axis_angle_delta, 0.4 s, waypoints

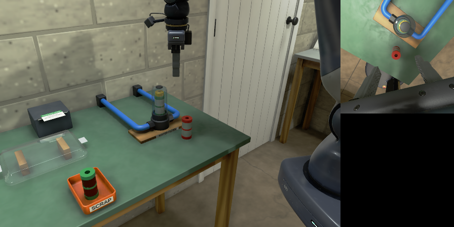R 385 -376 1043, 0 0 -100, -23 -97 0, 70. Base. Camera 555 407 1305, -17 -87 -47, -98 19 -1

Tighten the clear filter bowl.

position: -0.1 0.1 0.0; rotation: 0.73 0.69 -0.03 0.3
